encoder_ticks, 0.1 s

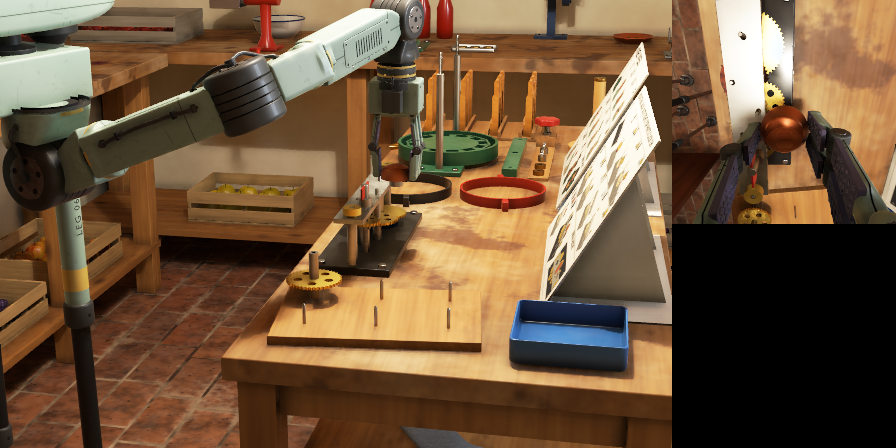R joints -5 111 -83 81 -70 100 -21, 593 417 146, -1 0 -100, 94 34 0, 50. Torso joints 588. Base. Camera 1512 -1152 603, -53 80 -29, 84 55 -1
1991,3310,1105,2971,1254,3182,1812,50,588,0,0,2048

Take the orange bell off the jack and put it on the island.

1971,3285,1075,2885,1217,3175,1734,41,588,0,0,2048
